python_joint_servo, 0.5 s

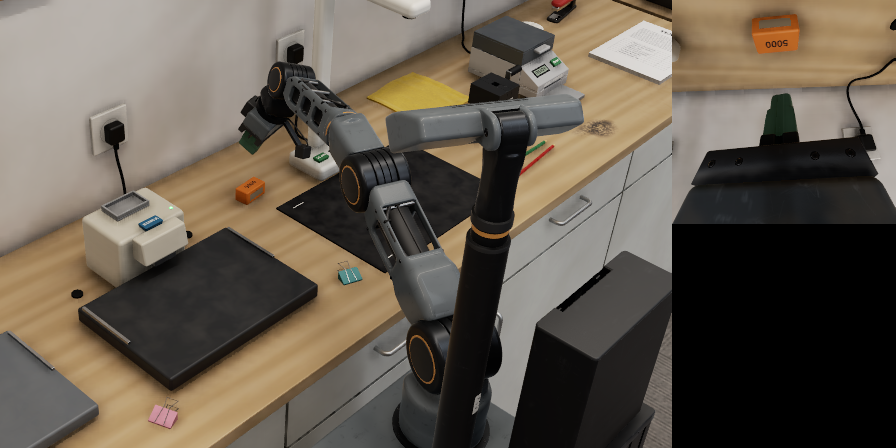R joints 22 58 37 18 63 -41, 724 -212 129, 46 11 -88, -24 97 -1, 0. Torso joints 434. Camera -565 1057 1245, 52 -62 -58, -74 -67 6
arm.servo_j([0.382, 1.005, 0.648, 0.313, 1.094, -0.713])
arm.gripper.move(0.000)
torso.move(0.434)

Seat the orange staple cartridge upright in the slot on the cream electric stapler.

arm.servo_j([0.384, 0.965, 0.900, 0.311, 0.860, -0.667])
arm.gripper.move(0.056)
